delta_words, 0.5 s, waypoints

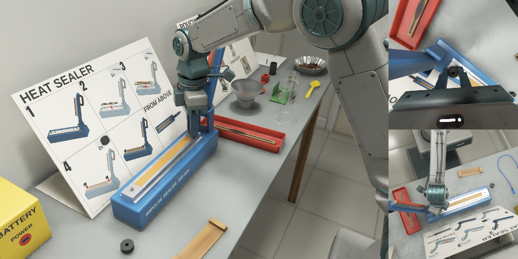R -4 449 680, 0 100 0, 22 0 -98, 26. Camera 544, 0 55 83, 100 0 0

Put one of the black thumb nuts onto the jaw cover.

R up 1 cw 1 close 10
